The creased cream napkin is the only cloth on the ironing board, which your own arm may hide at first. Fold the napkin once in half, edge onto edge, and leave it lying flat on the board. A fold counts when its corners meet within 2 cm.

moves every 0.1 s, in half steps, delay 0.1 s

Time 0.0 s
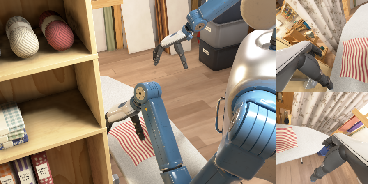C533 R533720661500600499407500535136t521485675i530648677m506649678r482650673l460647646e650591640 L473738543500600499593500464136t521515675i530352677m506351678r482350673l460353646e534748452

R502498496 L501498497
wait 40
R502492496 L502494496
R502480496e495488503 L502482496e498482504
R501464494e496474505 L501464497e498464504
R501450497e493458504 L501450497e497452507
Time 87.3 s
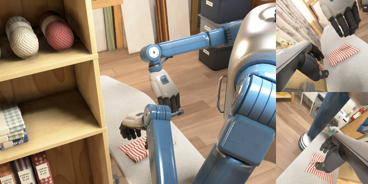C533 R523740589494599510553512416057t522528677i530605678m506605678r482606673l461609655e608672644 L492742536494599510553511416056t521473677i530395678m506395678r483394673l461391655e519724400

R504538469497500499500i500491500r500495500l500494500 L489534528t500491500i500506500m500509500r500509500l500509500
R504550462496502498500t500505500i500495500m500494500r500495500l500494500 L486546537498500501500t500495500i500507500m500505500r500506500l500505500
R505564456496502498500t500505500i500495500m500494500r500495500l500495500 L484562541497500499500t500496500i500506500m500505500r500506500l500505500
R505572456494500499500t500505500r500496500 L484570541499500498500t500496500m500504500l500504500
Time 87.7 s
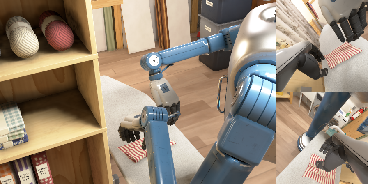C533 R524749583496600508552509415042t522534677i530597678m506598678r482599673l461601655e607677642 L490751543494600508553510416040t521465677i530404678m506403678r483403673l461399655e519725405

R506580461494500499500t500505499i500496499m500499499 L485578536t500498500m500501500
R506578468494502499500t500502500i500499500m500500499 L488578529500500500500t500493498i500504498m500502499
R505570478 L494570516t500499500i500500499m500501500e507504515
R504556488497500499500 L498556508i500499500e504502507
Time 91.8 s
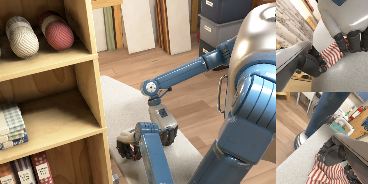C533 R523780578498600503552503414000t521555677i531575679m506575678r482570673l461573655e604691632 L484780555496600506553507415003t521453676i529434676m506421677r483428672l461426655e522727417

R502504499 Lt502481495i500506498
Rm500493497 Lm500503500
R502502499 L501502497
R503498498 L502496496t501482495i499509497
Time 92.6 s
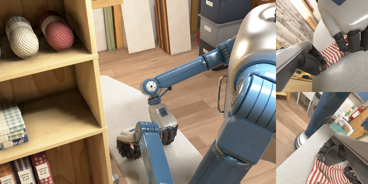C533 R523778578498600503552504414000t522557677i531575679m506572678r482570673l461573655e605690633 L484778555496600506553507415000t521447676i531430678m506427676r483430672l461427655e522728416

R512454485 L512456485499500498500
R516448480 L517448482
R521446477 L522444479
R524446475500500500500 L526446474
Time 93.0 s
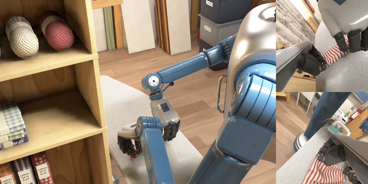C533 R525769575498600503551504414000t522557677i531575679m506572678r482570673l461573655e607687635 L486769552496600506553507415000t521446676i531430678m506429676r483430672l461427655e521727414

R528446473 L527446471499502498500
R528448470 L528448470
R530450469 L530450469
R531452466502500499500 L532454468e490496488
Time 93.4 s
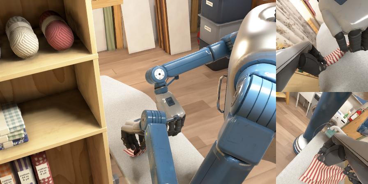C533 R531758570497600504551505414000t522557677i531575679m506572678r482570673l461573655e610683638 L492758547496600506553507415000t521446676i531430678m506429676r483430672l461427655e522727410

R531454466 L531454466497502499500e490494488
R531456463 L531456463e494496487
R530458462 L530458462
R528466463 L528466463
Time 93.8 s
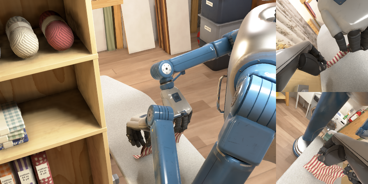C533 R537748563497600505551506414000t522557677i531575679m506572677r482570673l461573655e612681640 L498748540496600506552507415000t521446676i531429678m506429676r483430672l461427655e521726405

R523472466 L524472468
R519478471 L519478471
R514482474 L514484474
R510488482 L510490482t502485495
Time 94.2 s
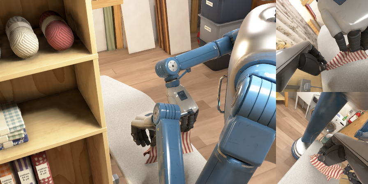C533 R542742557497600505551506414000t522557677i531575679m506572677r482570673l461573655e612680640 L503742533497600506552507415000t521446676i531429678m506429676r483430672l461427655e523726401

R506494487 L505494490
R503496493500500500500 L503496493
L502496496499502498500
R501498497
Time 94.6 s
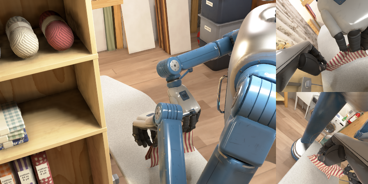C533 R543740554497600505551505414000t522557677i531575679m506572677r482570673l461573655e612681640 L504741531497600505552506415000t521446676i531429678m506429676r483430672l461427655e523726399

L501498497
hold
hold
hold
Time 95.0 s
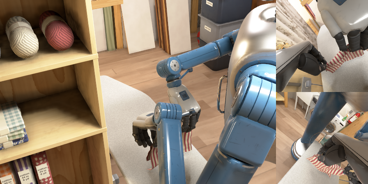C533 R543740554497600505551505414000t522557677i531575679m506572678r482570673l461573655e612681640 L504741531498600505551506414000t521446676i531429678m506429676r483430672l461427655e522726399

hold
hold
hold
hold
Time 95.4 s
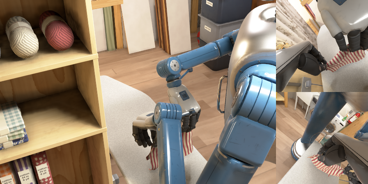C533 R543740554497600505551505414000t521557677i531575679m506571677r482570673l461573655e612681640 L504741531498600505551506414000t521446676i531429678m506429676r483430672l461427655e522726399

hold
hold
hold
hold
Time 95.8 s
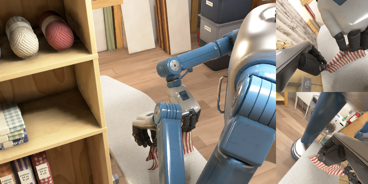C533 R543740554497600505551505414000t521557677i531575679m506571677r482570673l461573655e612681640 L504741531498600505551506414000t521446676i531429678m506429676r483430672l461427655e522726399

hold
hold
hold
hold
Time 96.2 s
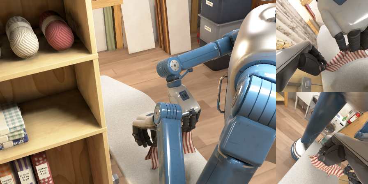C533 R543740554497600505551505414000t521557677i531575679m506571677r482570673l461573655e612681640 L504741531498600505551506414000t521446676i531429678m506429676r483430672l461427655e522726399

hold
hold
hold
hold
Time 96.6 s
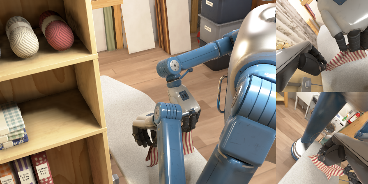C533 R543740554497600505551505414000t521557677i531575679m506571677r482570673l461573655e612681640 L504741531498600505551506414000t521446676i531429678m506429676r483430672l461427655e522726399

hold
hold
hold
hold
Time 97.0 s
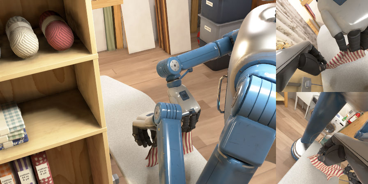C533 R543740554497600505551505414000t521557677i531575679m506571677r482570673l461573655e612681640 L504741531498600505551506414000t520446676i531430678m506429676r483430672l461427655e522726399

hold
hold
hold
hold
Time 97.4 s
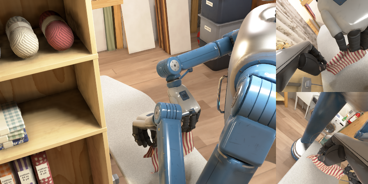C533 R543740554497600505551505414000t521557677i531575679m506571677r482570673l461573655e612681640 L504741531498600505551506414000t520446676i531430678m506429676r483430672l461427655e522726399

hold
hold
hold
hold
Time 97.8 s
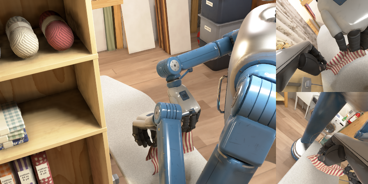C533 R543740554497600505551505414000t521557677i531575679m506571677r482570673l461573655e612681640 L504741531498600505551505414000t520446676i531430678m506429676r483430672l461427655e522726399

hold
hold
hold
hold
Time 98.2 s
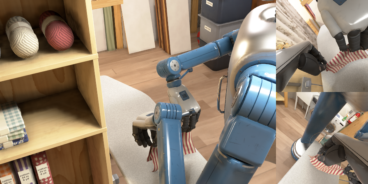C533 R543740554497600505551505414000t521557677i531575679m506571677r482570673l461573655e612681640 L504741531498600505551506414000t520446676i531430678m506429676r483430672l461427655e522726399

hold
hold
hold
hold
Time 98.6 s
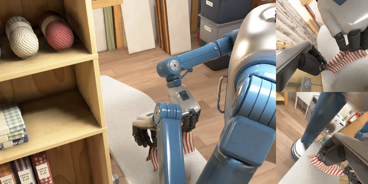C533 R543740554497600505551505414000t521557677i531575679m506571677r482570673l461573655e612681640 L504741531498600505551506414000t520445676i531430678m506429676r483430672l461427655e522726399

hold
hold
hold
hold
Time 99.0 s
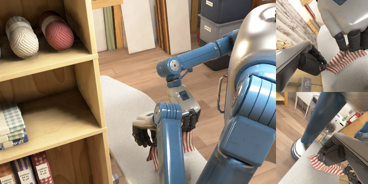C533 R543740554497600505551505414000t521557677i531575679m506571677r482570673l461573655e612681640 L504741531498600505551506414000t520445676i531430678m506429676r483430672l461427655e522726399

hold
hold
hold
hold
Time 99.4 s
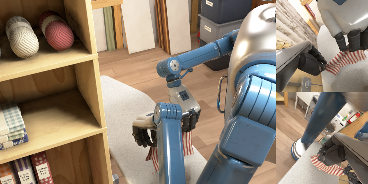C533 R543740554497600505551505414000t521557677i531575679m506571677r482570673l461573655e612681640 L504741531498600505551506414000t520445676i531430678m506429676r483430672l461427655e522726399

hold
hold
hold
hold
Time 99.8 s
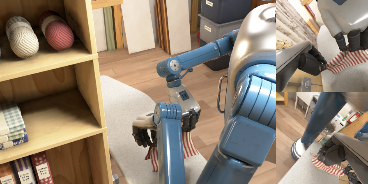C533 R543740554497600505551505414000t521557677i531575679m506571677r482570673l461573655e612681640 L504741531498600505551506414000t520445676i531430678m506429676r483430672l461427655e522726399

hold
hold
hold
hold
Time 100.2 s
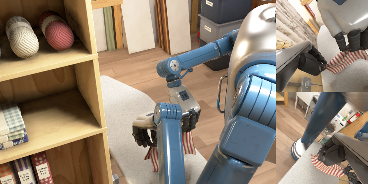C533 R543740554497600505551505414000t521557677i531575679m506571677r482570673l461573655e612681640 L504741531498600505551506414000t520445676i531430678m506429676r483430672l461427655e522726399

hold
hold
hold
hold
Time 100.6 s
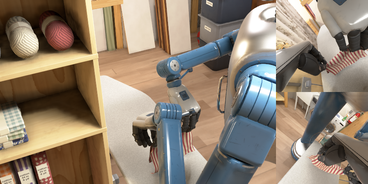C533 R543740554497600505551505414000t521557677i531575679m506571677r482570673l461573655e612681640 L504741531498600505551506414000t520445676i531430678m506429676r483430672l461427655e522726399

hold
hold
hold
hold
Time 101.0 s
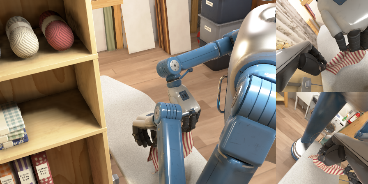C533 R543740554497600505551505414000t521557677i531575679m506571677r482570673l461573655e612681640 L504741531498600505551506414000t520445676i531430678m506429676r483430672l461427655e522726399

hold
hold
hold
hold
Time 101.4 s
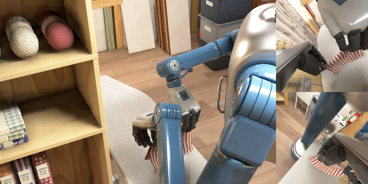C533 R543740554497600505551505414000t521557677i531575679m506571677r482570673l461573655e612681640 L504741531498600505551506414000t520445676i531430678m506429676r483430672l461427655e522726399

hold
hold
hold
hold
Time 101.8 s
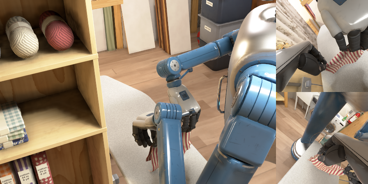C533 R543740554497600505551505414000t521557677i531575679m506571677r482570673l461573655e612681640 L504741531498600505551506414000t520445676i531430678m506429676r483430672l461427655e522726399

hold
hold
hold
hold
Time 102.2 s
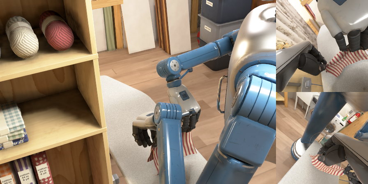C533 R543740554497600505551505414000t521557677i531575679m506571677r482570673l461573655e612681640 L504741531498600505551506414000t520445675i531430678m506429676r483430672l461427655e522726399

hold
hold
hold
hold
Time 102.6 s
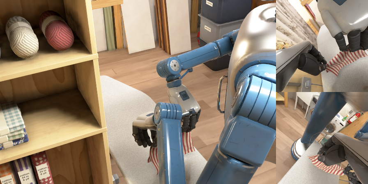C533 R543740554497600505551505414000t521557677i531575679m506571677r482570673l461573655e612681639 L504741531498600505551506414000t520445675i531430678m506429676r483430672l461427655e522726399

hold
hold
hold
hold
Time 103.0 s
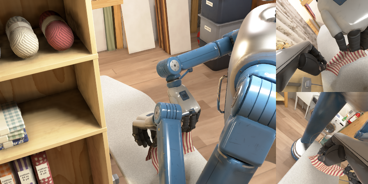C533 R543740554497600505551505414000t521557677i531575679m506571677r482570673l461573655e612681640 L504741531498600505551506414000t520445675i531430678m506429676r483430672l461427655e522726399

hold
hold
hold
hold
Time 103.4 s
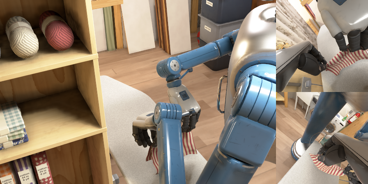C533 R543740554497600505551505414000t521557677i531575679m506571677r482570673l461573655e612681640 L504741531498600505551506414000t520445675i531430678m506429676r483430672l461427655e522726399

hold
hold
hold
hold
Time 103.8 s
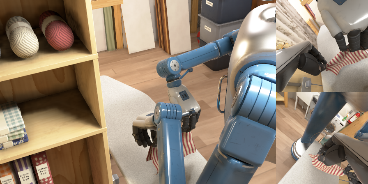C533 R543740554497600505551505414000t521557677i531575679m506571677r482570673l461573655e612681640 L504741531498600505551506414000t520445675i531430678m506429676r483430672l461427655e522726399

hold
hold
hold
hold
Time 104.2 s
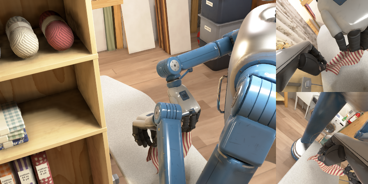C533 R543740554497600505551505414000t521557677i531575679m506571677r482570673l461573655e612681640 L504741531498600505551506414000t520445675i531430678m506429676r483430672l461427655e522726399

hold
hold
hold
hold
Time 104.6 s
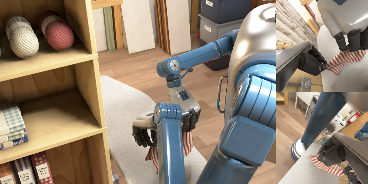C533 R543740554497600505551505414000t521557676i531575679m506571677r482570673l461573655e612681640 L504741531498600505551506414000t520445675i531430678m506429676r483430672l461427655e522726399

hold
hold
hold
hold
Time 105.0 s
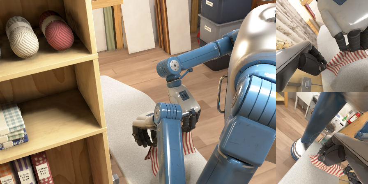C533 R543740554497600505551505414000t521557676i531575679m506571677r482570673l461573655e612681640 L504741531498600505551506414000t520445675i531430678m506429676r483430672l461427655e522726399

hold
hold
hold
hold
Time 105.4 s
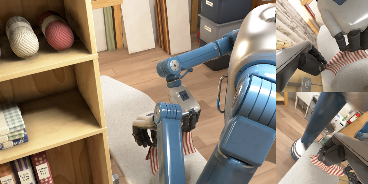C533 R543740554497600505551505414000t521557676i531575679m506571677r482570673l461573655e612681640 L504741531498600505551506414000t520445675i531430678m506429676r483430672l461427655e522726399

hold
hold
hold
hold
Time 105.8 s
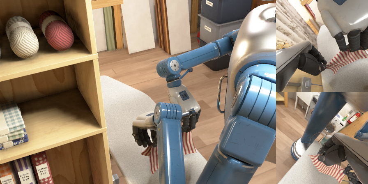C533 R543740554497600505551505414000t521557676i531575679m506571677r482570673l461573655e612681640 L504741531498600505551506414000t520445675i531430678m506429676r483430672l461427655e522726399

hold
hold
hold
hold
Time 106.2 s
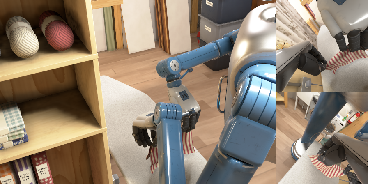C533 R543740554497600505551505414000t521557676i531576679m506571677r482570673l461573655e612681639 L504741531498600505551506414000t520445675i531430678m506429676r483430672l461427655e522726399

hold
hold
hold
hold
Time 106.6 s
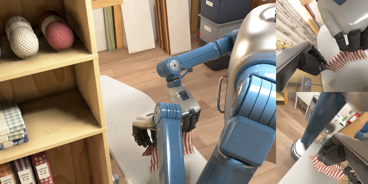C533 R543740554497600505551505414000t521557676i531576679m506571677r482570673l461573655e612681640 L504741531498600505551506414000t520445675i531430678m506429676r483430672l461427655e522726399

hold
hold
hold
hold
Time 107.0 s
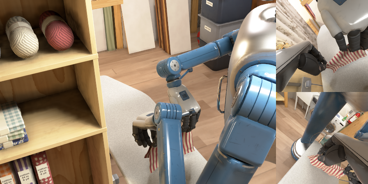C533 R543740554497600505551505414000t521557676i531575679m506571677r482570673l461573655e612681640 L504741531498600505551506414000t520445675i531430678m506429676r483430672l461427655e522726399

hold
hold
hold
hold
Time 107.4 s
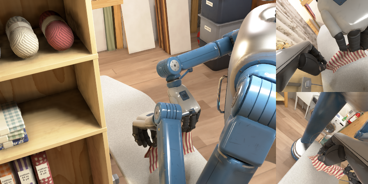C533 R543740554497600505551505414000t521557676i531575679m506571677r482570673l461573655e612681640 L504741531498600505551506414000t520445675i531430678m506429676r483430672l461427655e522726399

hold
hold
R498504504 L498504504
R494512513 L493512514
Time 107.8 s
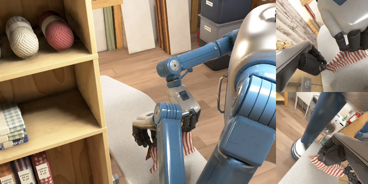C533 R543740554497600505551505414000t521557676i531575679m506571677r482570673l461573655e612681640 L504741531498600505551506414000t519445675i531430678m506429676r483430672l461427655e522726399

R489522524499500498500 L487524525497498499500
R484532531497500499500 L484532534
R480540536497500499500 L481540541497500499500
R480544539497500499500 L479542545499500498500
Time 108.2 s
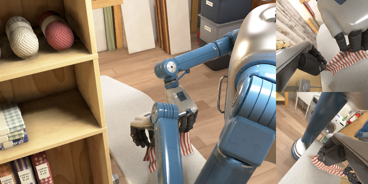C533 R541745559498600503552504414000t521557676i531575679m506571677r482570673l461573655e613681640 L502746536498600503552504415000t519445675i531430678m506429676r483430672l461427655e522727404

R479544542499500498500 L477544546499500498500
R479546542499500498500 L477544546499500498500
R479546542497500499500 L477544546
R479544542 L477544546500500500500
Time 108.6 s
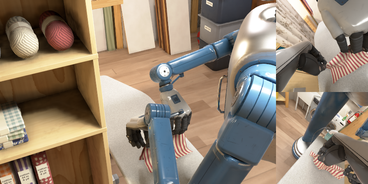C533 R536755568500600501552501414000t521557676i531576679m506571677r482570673l461573655e613682639 L497756546500600500552500414000t519445675i531430678m506429676r483430672l461427655e521727413

R479542542500500500500 L475542547500500500500
R478542543499500498500 L474542548500500500500
R477542546 L475542549500498500500e488492548
R475540547500500500500 L475540549500498500500e487490551
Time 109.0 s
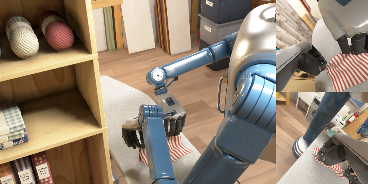C533 R531765577501600498552498414000t521557676i531576679m506571677r482570673l461573655e611684638 L491766556501600498551498414000t519445675i531430678m506429676r483430672l461427655e519727423

R475538547498500501500 L476536551500500500500e492490555
R475534547497500499500 L476534551500500500500e493492556
R481528541 L479528545500500500500
R483520532 L482520535
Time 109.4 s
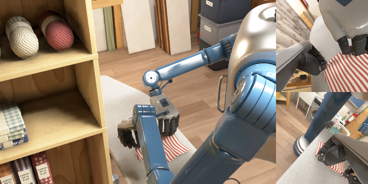C533 R526774588502600496551495414000t521557676i531576679m506571677r482570673l461573655e607686636 L486775568503600496551495414000t519445675i531430678m506429676r483430672l461427655e517724435

R488512522503500501500 L487510525
R493506514 L491506513501500502500i498510496
Rt501511496i498493497m500501499r500505500l499504501 L498502504t503491497i498504498m500497500r499495501l500496500
R500498500500500500500t500498499i499506500m500510500r500510500l499510501 L500498500t502502500i499493500m500490501r500490500l500489500
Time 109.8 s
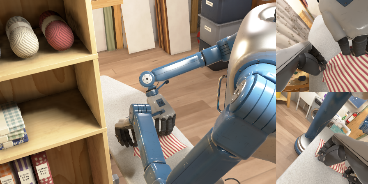C533 R523778594503600495551495414000t521557676i531576679m506571677r482570673l461573655e605687635 L482778574503600495551494414000t519445675i531429678m506429676r483430672l461427655e516723441

Rt500489500i499511499m500515500r500516501l500512500 Lt502509501i499485500m500485501r500487500l500484500
Rt501487501i500513500m500514501r500513500l500509499 Lt503511502i500483501m500488502r501490499l500490500
Rt500490501i500507499m500507501l501509499 Li500489500m500494501r500491500l500492500
Rt500497500 Li500497500
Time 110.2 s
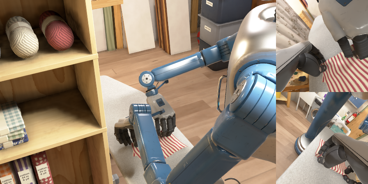C533 R523778594503600495551494414016t521549676i530586678m506586677r482585673l460585655e604687635 L482778574503600496551495414015t521452676i530415678m506414677r483417672l461413655e516723441

Li500501499
Rt500499500i500501500m500501500r500502500l500502500 L500496500m500499500
R498496504t500495500i500504500m500504500r500505500l500505500 L496494509t499504500i500496500m500496500r500496500l500496500
R494492513t500492500i500508500m500507500r500508500l500508500 L490488518t499507500i500492500m500492500r500492500l500493500
